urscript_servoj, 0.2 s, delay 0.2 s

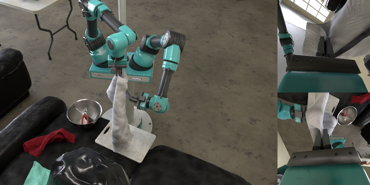R joints -41 39 76 -15 80 36, 584 78 1183, 0 -1 -100, 16 -99 1, 3. L joints 8 45 94 58 87 -115, 547 144 961, -25 -97 -6, 90 -21 -39, 3. Camera 1647 305 2057, -72 -8 -69, -12 99 1
servoj([-0.7102, 0.6740, 1.3239, -0.2703, 1.3912, 0.6322]) # right
rq_move(246) # right
servoj([0.1448, 0.7916, 1.6477, 1.0036, 1.5232, -2.0128]) # left
rq_move(246) # left

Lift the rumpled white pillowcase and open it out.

rq_move(241) # right
servoj([0.1436, 0.7913, 1.6497, 1.0046, 1.5216, -2.0139]) # left
rq_move(255) # left
